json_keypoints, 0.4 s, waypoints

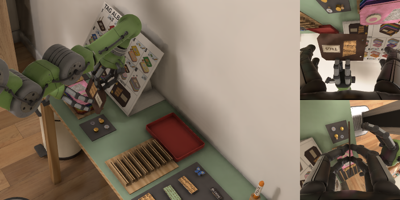R 514 28 188, -41 5 -91, -90 12 41, 0, tips 19 -7 146, 18 6 146, -18 6 146, -18 -7 146. L 463 61 160, 91 -13 -41, 14 99 0, 126, tips 19 89 137, 18 -89 137, -18 -89 137, -18 89 137. Base. Camera -11 -1001 1239, 43 58 -70, 84 -53 8
{"right": {"points": [563.0, 22.5, 297.3, 523.0, 26.9, 183.8, 504.9, 29.4, 192.0], "thumb": [18.5, -7.0, 145.8], "index": [18.4, 6.4, 146.2], "middle": [-18.4, 6.1, 146.4], "ring": [-18.4, -7.3, 146.0]}, "left": {"points": [354.1, 76.1, 208.5, 473.0, 133.1, 159.9, 452.5, -11.5, 159.7], "thumb": [18.6, 89.3, 136.9], "index": [18.4, -89.1, 136.8], "middle": [-18.4, -89.0, 137.2], "ring": [-18.4, 88.7, 137.2]}, "base": [0.0, 0.0, 0.000]}

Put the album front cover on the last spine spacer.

{"right": {"points": [553.9, 49.6, 302.5, 514.8, 55.0, 188.7, 496.6, 57.5, 196.9], "thumb": [18.5, 5.8, 139.5], "index": [18.4, -12.6, 136.0], "middle": [-18.4, -13.7, 136.1], "ring": [-18.4, 11.3, 136.3]}, "left": {"points": [353.7, 76.9, 208.5, 472.6, 133.5, 159.9, 452.0, -10.7, 159.9], "thumb": [18.6, 89.4, 137.0], "index": [18.4, -88.5, 136.5], "middle": [-18.4, -89.3, 137.3], "ring": [-18.4, 88.8, 136.7]}, "base": [-0.1, 0.0, 0.000]}
